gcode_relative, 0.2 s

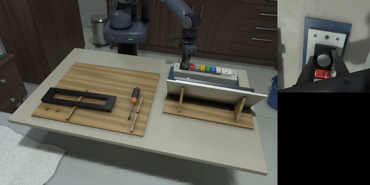R 489 426 79, 1 0 -100, -95 -32 -1, 37. Base. Camera 1504 320 715, -76 -10 -64, -14 99 0

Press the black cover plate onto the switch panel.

G91 G1 X0.5 Y-0.4 Z17.0 A0.0 B0.0 C2.0 S36.5
